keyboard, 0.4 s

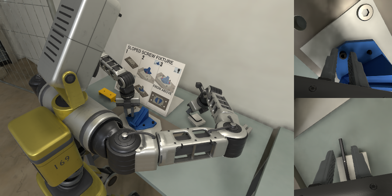R 227 659 709, -23 87 44, 89 0 46, 30. L -99 648 674, 0 100 0, 100 0 0, 20. Base. Camera 713, -1 63 78, 100 1 0

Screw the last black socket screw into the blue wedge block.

L> q2 x11
